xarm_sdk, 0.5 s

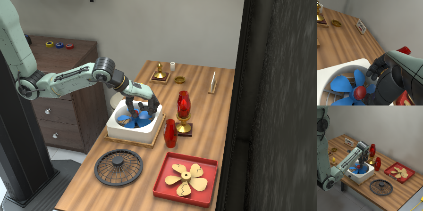R 524 178 91, 1 0 -100, 72 70 0, 43, tips 10 27 148, 30 89 150, 8 89 150, -13 48 80. Base. Camera 1110 -682 897, -41 69 -60, 88 48 -4
arm.set_servo_cartesian([523.7, 177.8, 91.4, 179.9, 0.4, 134.2])
arm.set_gripper_position(318)
arm.move_thumb(9.7, 26.6, 147.7)
arm.move_index(30.5, 88.7, 149.7)
arm.move_middle(8.5, 88.7, 150.0)
arm.move_ring(-13.5, 48.5, 79.6)
base.move(0.0, 0.0, 0.0)

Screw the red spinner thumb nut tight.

arm.set_servo_cartesian([490.6, 195.1, 91.5, 179.9, 0.1, 134.1])
arm.set_gripper_position(334)
arm.move_thumb(23.5, 24.7, 148.4)
arm.move_index(30.5, 89.1, 149.8)
arm.move_ring(-13.5, 48.5, 79.7)
base.move(0.2, 0.0, -0.1)
